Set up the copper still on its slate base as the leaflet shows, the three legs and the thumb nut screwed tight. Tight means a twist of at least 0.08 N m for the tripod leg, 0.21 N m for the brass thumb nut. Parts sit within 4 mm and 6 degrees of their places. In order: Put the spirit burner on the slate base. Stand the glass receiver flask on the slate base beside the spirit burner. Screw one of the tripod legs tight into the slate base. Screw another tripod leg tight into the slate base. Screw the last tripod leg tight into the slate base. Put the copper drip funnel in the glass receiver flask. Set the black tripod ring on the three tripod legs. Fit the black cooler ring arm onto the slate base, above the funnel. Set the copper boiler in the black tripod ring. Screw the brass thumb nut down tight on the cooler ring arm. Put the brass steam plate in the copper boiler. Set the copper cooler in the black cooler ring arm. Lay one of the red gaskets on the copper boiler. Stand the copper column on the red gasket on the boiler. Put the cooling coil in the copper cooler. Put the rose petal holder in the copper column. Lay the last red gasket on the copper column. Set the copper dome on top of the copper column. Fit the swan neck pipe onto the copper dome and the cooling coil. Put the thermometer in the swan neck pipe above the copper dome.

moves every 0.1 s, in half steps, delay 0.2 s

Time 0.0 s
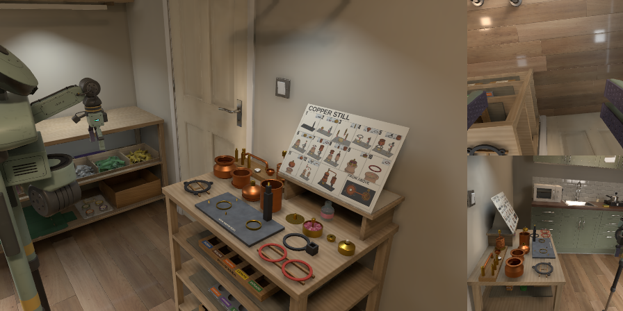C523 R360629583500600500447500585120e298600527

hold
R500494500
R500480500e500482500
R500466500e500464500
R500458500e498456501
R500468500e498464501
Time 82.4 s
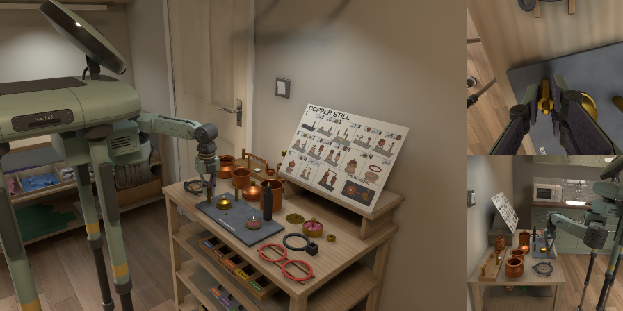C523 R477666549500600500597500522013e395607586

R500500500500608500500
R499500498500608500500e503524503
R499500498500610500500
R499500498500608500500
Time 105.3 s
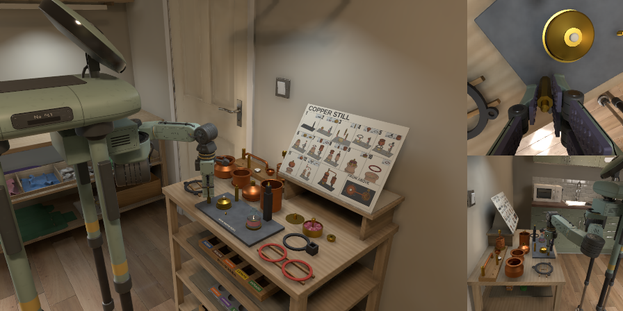C523 R477666549501600501506501400025e396616587

hold
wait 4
R500504500
hold
hold
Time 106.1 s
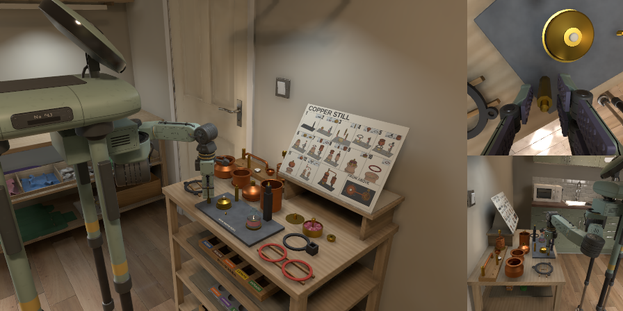C523 R477666549500600501506501400028e396616587

hold
R500488500
R501472502
R503448508
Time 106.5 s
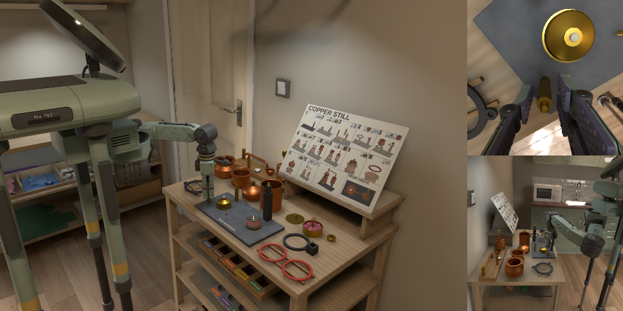C523 R477665549501600500506500400028e396616587

R507428514e508458499
R513426525e511456500
R520432535499498503506e511462500
R524448542498488501500
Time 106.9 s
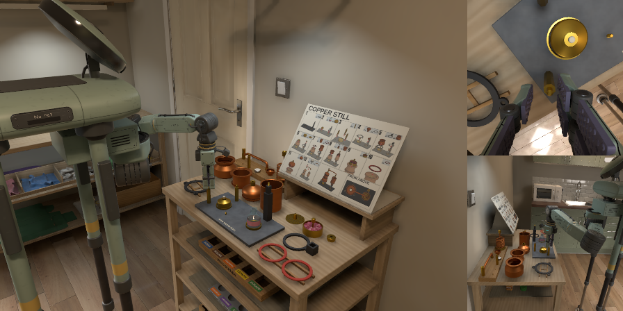C523 R479651553501600501506501400028e397609587

R526466548500476500500e506454493
R534480562500468500500e505442490
R542486578500466500500e515458494
R550492590502464499500e529482502
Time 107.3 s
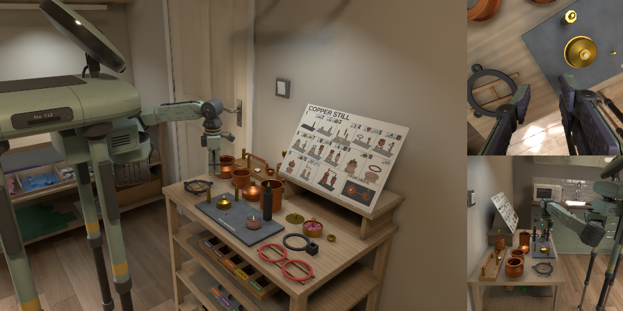C523 R485644564500600500524500403034e399600586

R551498592502466499500e536494506
R551498596502466499500e541494506
R551498596502466499500e544494505
R553498598502466499500e551496505
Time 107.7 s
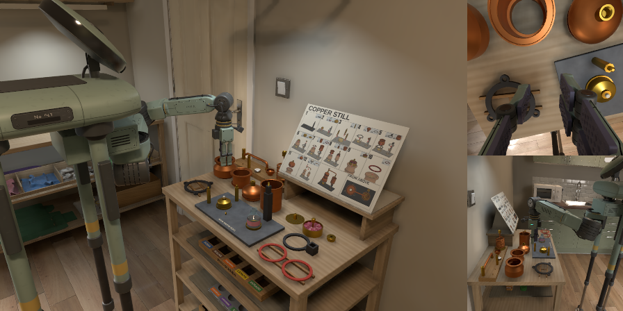C523 R495643581500600499544500410034e406597587

R552500594502468499500e555498505
R552500594502466499500e561500503
R552500596502466499500e568500500
R552500594504466499500e570502498
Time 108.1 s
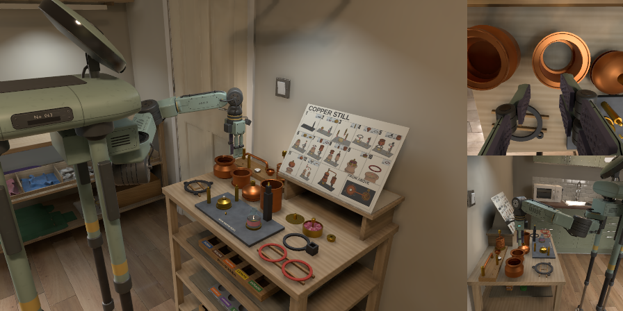C523 R506642602499600499565500424034e418596588

R548502589504466499500e571502495
R539506571504466499500e562504494
R532512557502470499500e553506493
R527524550502482499500
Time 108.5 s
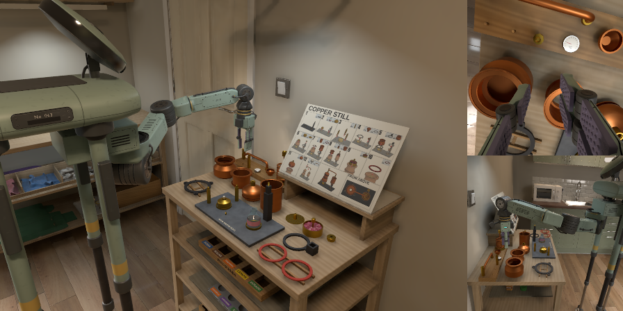C523 R516642620500600499582500442034e433597587

R525534544
R517538528
R507532512
R501520504
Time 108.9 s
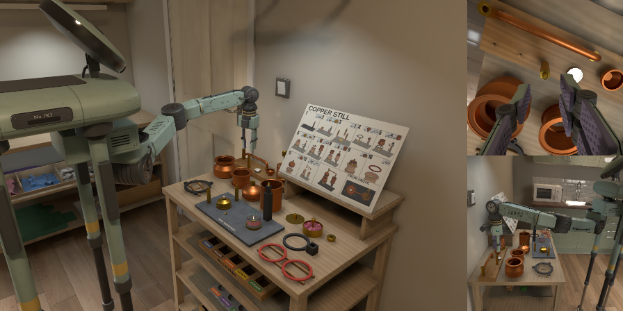C523 R521648628500600499586500449034e442600586

hold
hold
hold
R500510500
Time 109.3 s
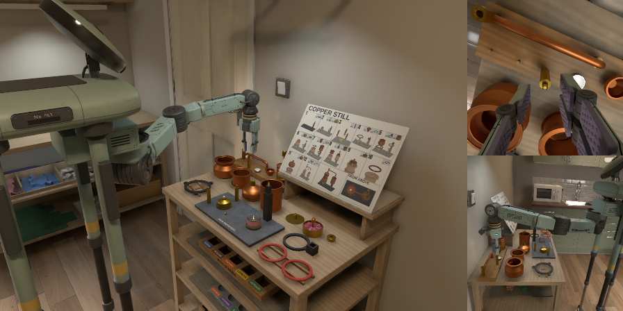C523 R521651629500600500586500449034e442602586

R500524500
R501542502
R500550500
R500550500e495518504
R500536500
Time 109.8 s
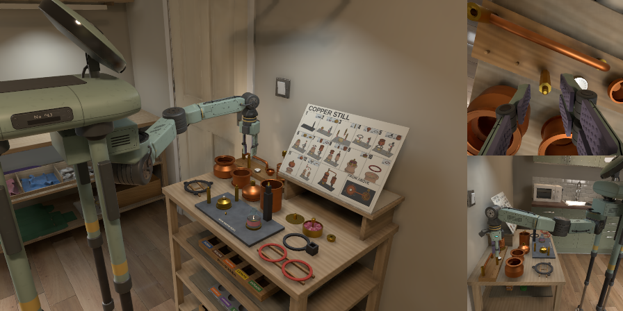C523 R521657629500600500586500449034e441606587

R500520500
R500510500
hold
hold
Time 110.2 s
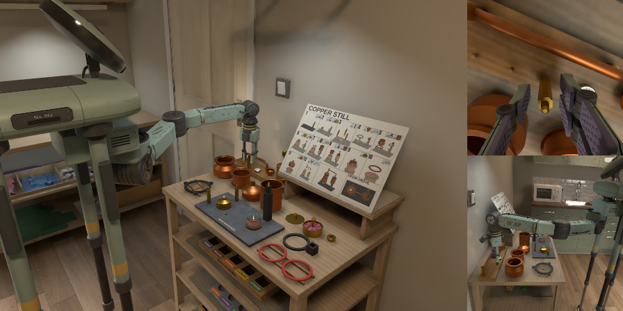C523 R521663629500600500586500449034e441608587

R500500500500498500473
hold
R500500500500500500500
hold
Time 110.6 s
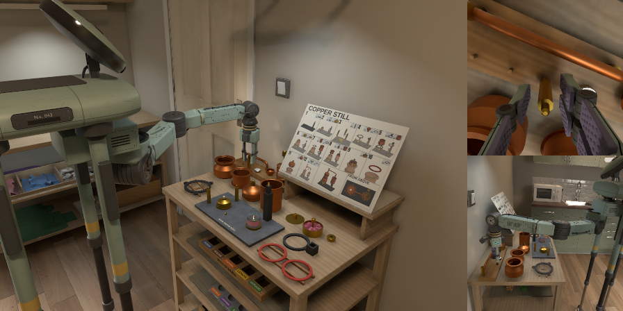C523 R521664629500600500586500450032e441608587

hold
hold
hold
hold
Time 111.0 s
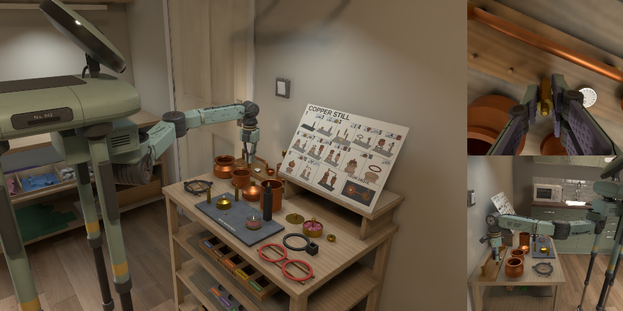C523 R521664629500600500586500450014e441608587

hold
hold
R500486500
R500470496
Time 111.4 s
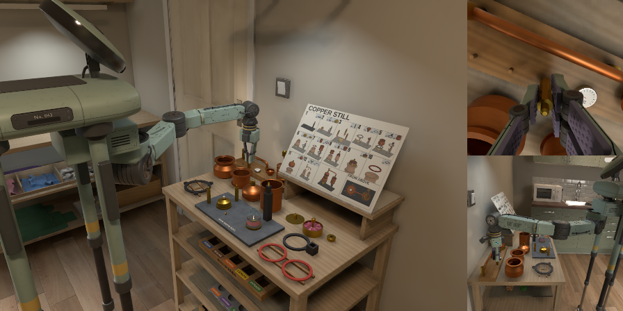C523 R521664629500600500586500450014e441608587

R496452482
R493444469
R489454466500492500500
R491474463500482500500e477478502
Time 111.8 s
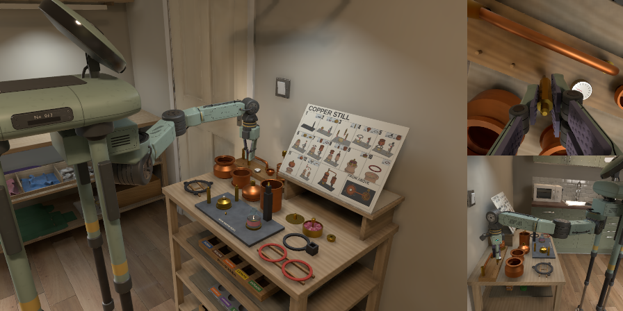C523 R520657627500600500586500449014e438604587

R488486457498466501500e473480502
R486486445498454501500e471482502
R482486428500448500500e461484504
R479486414500448500500e456480501
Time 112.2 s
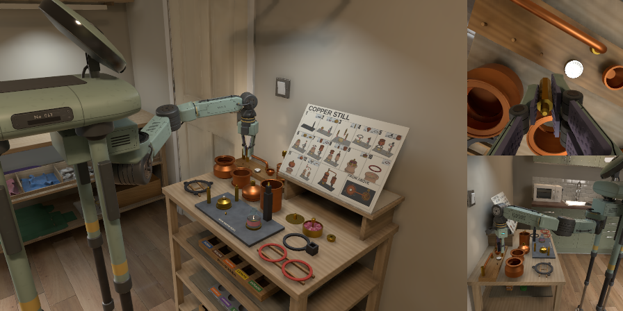C523 R518651618500600500594500466014e432600588

R476488406498448501500e459478498
R475488405496446501500e463478497
R477488402498446501500e468476495
R477488404498446501500e472474493
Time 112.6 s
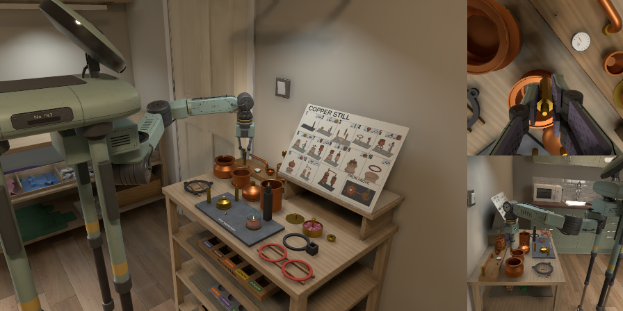C523 R513649600500600501600500504014e423595587

R477488402498446501500e476470492
R475488405498446501500e479468491
R477488402497446499500
R475488403498446501500e490492497
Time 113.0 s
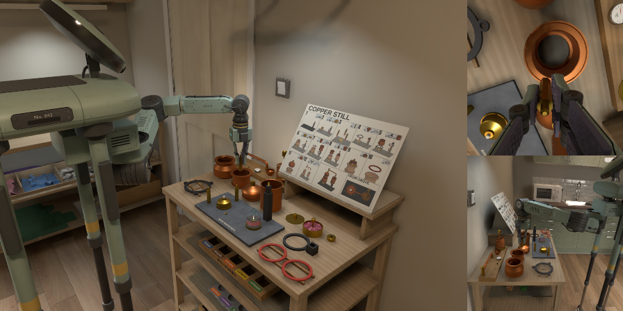C523 R508646577500600501589500546014e418589586

R477488404498446501500e497496499
R477490404498446501500e504500500
R479488408498448501500e511500500
R479490410498446501500e517506505
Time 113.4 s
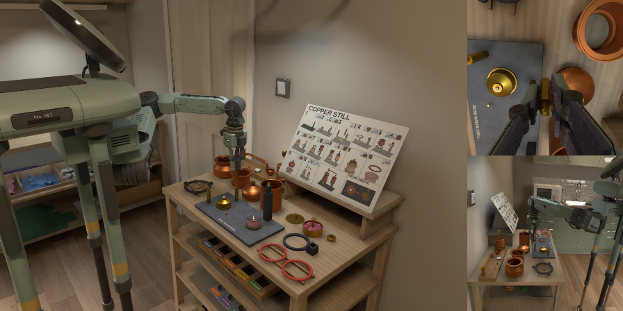C523 R502644557500600501564499577014e417587585

R481498420498446501500e520508503
R483504432498446501500
R489510448498452501500e515494499
R490514457498460501500e519514506
